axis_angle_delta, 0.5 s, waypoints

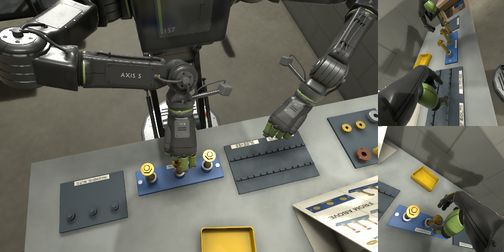R 457 -72 173, -1 -1 -100, 98 -19 0, 47, tips 15 16 125, 24 77 126, 7 77 125, -10 40 65, -22 39 59. L 420 204 124, 0 0 -100, -50 87 0, 19, tips 15 -23 124, 15 -71 125, 6 -43 74, -10 -40 65, -21 -39 60. Base. Camera 693 -129 786, -46 12 -88, 23 97 1

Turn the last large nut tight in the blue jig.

right position: 0.0 2.4 0.0; rotation: 0.01 0.00 1.00 52.8; gripper: 4.6; thumb: 0.0 0.0 0.0; index: 0.0 0.0 0.0; middle: 0.0 0.0 0.0; ring: 0.0 0.0 0.0; little: 0.0 0.0 0.1
left position: 0.0 0.0 -0.1; gripper: 1.9; thumb: 0.0 0.0 0.0; index: 0.0 0.0 0.0; middle: 0.0 0.0 0.0; ring: 0.0 0.0 0.0; little: 0.0 0.0 0.0
base: 0.0 0.0 0.0
